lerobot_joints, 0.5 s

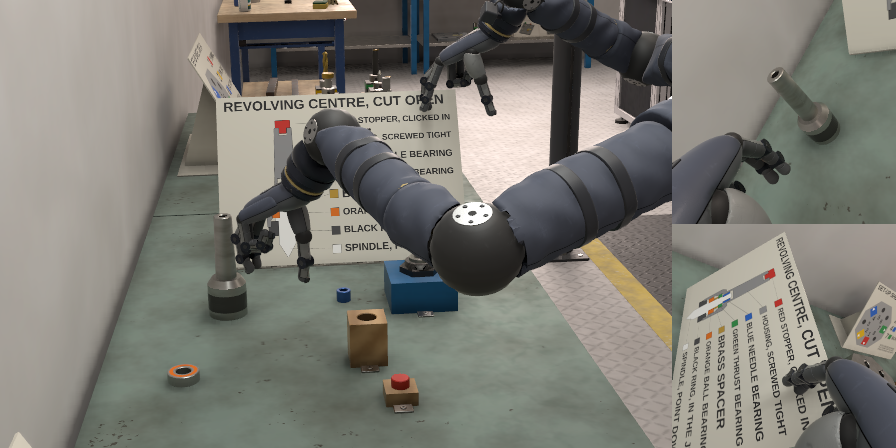R joints 78 45 -56 111 -122 97 -126, 558 -192 252, 0 0 -100, 100 0 0, 96, tips 15 -12 123, 24 105 124, 6 106 125, -10 40 66, -22 39 60. L joints 60 55 -55 98 54 -70 34, 614 302 120, 1 1 -100, -100 6 0, 69, tips 15 -4 125, 23 -89 126, 6 -89 126, -10 -40 66, -21 -39 59. Torso joints 688. Base. Camera -118 1423 609, 47 -83 -31, -87 -49 -3
{"right_j1.pos": 77.8, "right_j2.pos": 44.9, "right_j3.pos": -55.9, "right_j4.pos": 110.8, "right_j5.pos": -122.2, "right_j6.pos": 96.8, "right_j7.pos": -126.4, "right_grip.pos": 100, "right_thumb_x.pos": 15.1, "right_thumb_y.pos": -12.3, "right_thumb_z.pos": 123.0, "right_index_x.pos": 23.9, "right_index_y.pos": 105.4, "right_index_z.pos": 124.4, "right_middle_x.pos": 5.9, "right_middle_y.pos": 106.3, "right_middle_z.pos": 125.3, "right_ring_x.pos": -9.8, "right_ring_y.pos": 39.7, "right_ring_z.pos": 65.7, "right_little_x.pos": -21.6, "right_little_y.pos": 38.6, "right_little_z.pos": 59.8, "left_j1.pos": 60.3, "left_j2.pos": 55.0, "left_j3.pos": -55.2, "left_j4.pos": 97.8, "left_j5.pos": 54.2, "left_j6.pos": -70.1, "left_j7.pos": 33.9, "left_grip.pos": 72, "left_thumb_x.pos": 15.4, "left_thumb_y.pos": -4.4, "left_thumb_z.pos": 124.9, "left_index_x.pos": 23.4, "left_index_y.pos": -89.1, "left_index_z.pos": 125.5, "left_middle_x.pos": 6.4, "left_middle_y.pos": -88.6, "left_middle_z.pos": 125.8, "left_ring_x.pos": -9.7, "left_ring_y.pos": -40.4, "left_ring_z.pos": 65.9, "left_little_x.pos": -21.4, "left_little_y.pos": -38.7, "left_little_z.pos": 59.4, "t1.pos": 688.0, "forward.pos": 0.0, "left.pos": 0.0, "turn_left.pos": 0.0}

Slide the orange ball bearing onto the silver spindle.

{"right_j1.pos": 77.8, "right_j2.pos": 44.9, "right_j3.pos": -55.9, "right_j4.pos": 110.7, "right_j5.pos": -122.2, "right_j6.pos": 96.8, "right_j7.pos": -126.4, "right_grip.pos": 100, "right_thumb_x.pos": 14.9, "right_thumb_y.pos": -12.0, "right_thumb_z.pos": 123.1, "right_index_x.pos": 24.0, "right_index_y.pos": 105.4, "right_index_z.pos": 124.3, "right_middle_x.pos": 6.0, "right_middle_y.pos": 106.3, "right_middle_z.pos": 125.3, "right_ring_x.pos": -9.9, "right_ring_y.pos": 39.7, "right_ring_z.pos": 65.7, "right_little_x.pos": -21.3, "right_little_y.pos": 38.3, "right_little_z.pos": 60.4, "left_j1.pos": 59.3, "left_j2.pos": 54.2, "left_j3.pos": -53.2, "left_j4.pos": 77.8, "left_j5.pos": 54.2, "left_j6.pos": -62.8, "left_j7.pos": 27.7, "left_grip.pos": 72, "left_thumb_x.pos": 15.4, "left_thumb_y.pos": -4.9, "left_thumb_z.pos": 124.7, "left_index_x.pos": 23.4, "left_index_y.pos": -89.0, "left_index_z.pos": 125.5, "left_middle_x.pos": 6.3, "left_middle_y.pos": -88.8, "left_middle_z.pos": 125.8, "left_ring_x.pos": -9.7, "left_ring_y.pos": -40.5, "left_ring_z.pos": 66.4, "left_little_x.pos": -21.2, "left_little_y.pos": -38.8, "left_little_z.pos": 59.5, "t1.pos": 688.0, "forward.pos": 0.0, "left.pos": 0.0, "turn_left.pos": 0.0}
